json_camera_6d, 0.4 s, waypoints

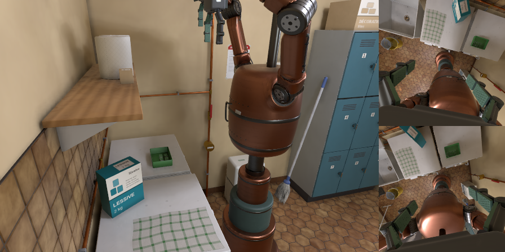R 80 -517 1197, 0 92 39, -24 -38 89, 138. L 98 -347 963, 0 92 39, -24 -38 89, 138. Camera 890, 0 -92 -39
{"right": {"position": [0.080, -0.517, 1.197], "rotation": [-0.970, 0.097, -0.222, -0.242, -0.382, 0.892], "gripper": 0.138}, "left": {"position": [0.098, -0.347, 0.963], "rotation": [-0.970, 0.096, -0.224, -0.243, -0.381, 0.892], "gripper": 0.138}}

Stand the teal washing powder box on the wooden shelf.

{"right": {"position": [0.081, -0.497, 1.207], "rotation": [-0.970, 0.095, -0.222, -0.241, -0.380, 0.893], "gripper": 0.138}, "left": {"position": [0.045, -0.223, 1.039], "rotation": [-0.914, -0.082, -0.398, -0.354, -0.322, 0.878], "gripper": 0.138}}
